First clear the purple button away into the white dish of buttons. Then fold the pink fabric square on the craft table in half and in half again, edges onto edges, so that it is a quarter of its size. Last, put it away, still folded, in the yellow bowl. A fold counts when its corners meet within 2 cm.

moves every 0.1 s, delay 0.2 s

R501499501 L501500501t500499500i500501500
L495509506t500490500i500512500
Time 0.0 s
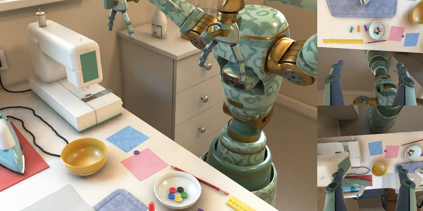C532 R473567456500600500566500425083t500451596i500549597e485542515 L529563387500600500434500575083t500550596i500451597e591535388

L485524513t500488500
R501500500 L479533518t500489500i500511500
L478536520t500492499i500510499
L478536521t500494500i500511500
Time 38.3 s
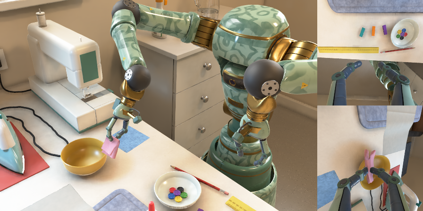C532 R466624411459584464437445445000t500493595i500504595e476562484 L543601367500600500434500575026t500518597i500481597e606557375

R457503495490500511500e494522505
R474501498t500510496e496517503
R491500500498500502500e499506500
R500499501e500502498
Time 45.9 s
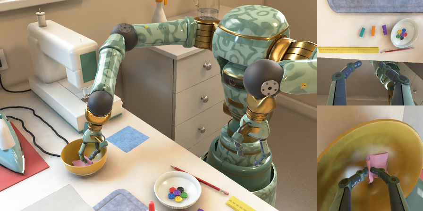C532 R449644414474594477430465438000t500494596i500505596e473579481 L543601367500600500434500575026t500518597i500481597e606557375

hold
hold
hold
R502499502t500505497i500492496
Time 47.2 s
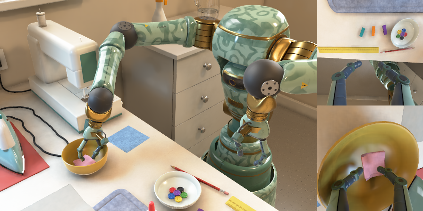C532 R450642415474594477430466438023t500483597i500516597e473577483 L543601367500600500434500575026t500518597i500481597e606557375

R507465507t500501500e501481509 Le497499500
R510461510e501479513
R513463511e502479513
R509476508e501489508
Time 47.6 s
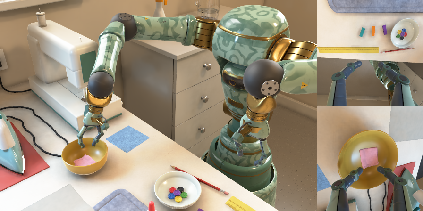C532 R452628417474594477430466438022t500483597i500516597e473568488 L543601367500600500434500575026t500518597i500481597e606556375

Re500499501
hold
hold
hold
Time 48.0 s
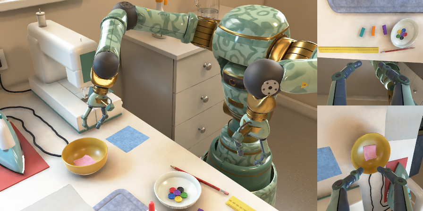C532 R455619420474594477430466438022t500484597i500516597e473565491 L543601367500600500434500575026t500518597i500481597e606556375

hold
hold
hold
hold
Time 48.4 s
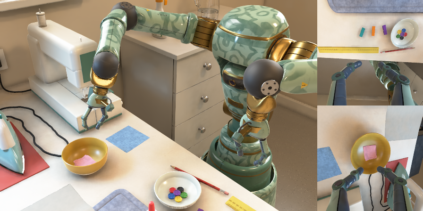C532 R455620419474594477430466438022t500484597i500516597e473565491 L543601367500600500434500575026t500518597i500481597e606556375

hold
hold
hold
hold
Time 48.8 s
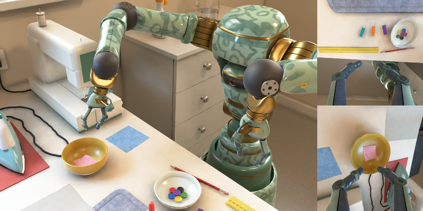C532 R455620419474594477430466438022t500484597i500516597e473565491 L543601367500600500434500575026t500518597i500481597e606556375

done
